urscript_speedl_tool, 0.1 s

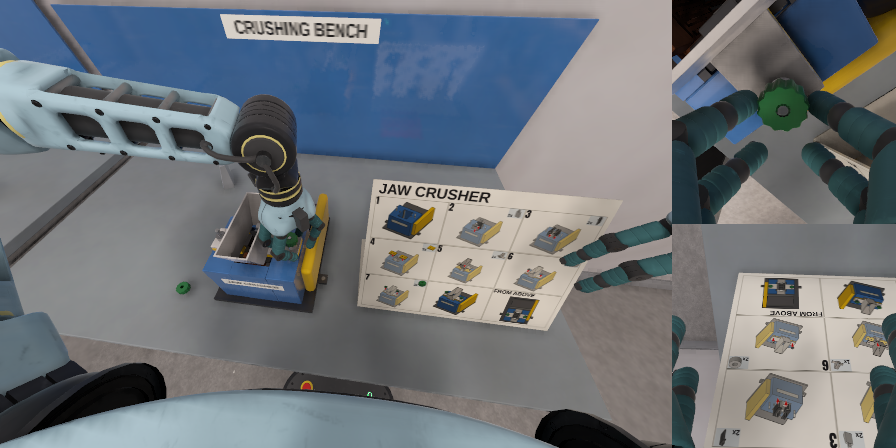R 387 272 123, 0 100 0, -100 0 9, 112, tips 19 -66 131, 19 66 131, -19 66 131, -19 -66 131. L -77 360 229, 0 100 0, 73 0 69, 27, tips 18 21 132, 19 -23 131, -19 -18 131, -19 20 131. Camera 543, 0 80 61, 100 0 0

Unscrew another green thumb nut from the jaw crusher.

speedl(in_tool([0.000, 0.000, 0.000, 0.00, 0.00, 0.00]), a=5) # right
rq_move(0) # right
set_thumb([0.000, 0.000, 0.000]) # right
set_index([0.000, 0.000, 0.000]) # right
set_middle([0.000, 0.000, 0.000]) # right
set_ring([0.000, 0.000, 0.000]) # right
speedl(in_tool([0.000, 0.000, 0.000, 0.00, 0.00, 0.00]), a=5) # left
rq_move(236) # left
set_thumb([0.000, -0.109, -0.061]) # left
set_index([0.000, 0.155, -0.106]) # left
set_middle([0.000, 0.153, -0.106]) # left
set_ring([0.000, -0.157, -0.101]) # left
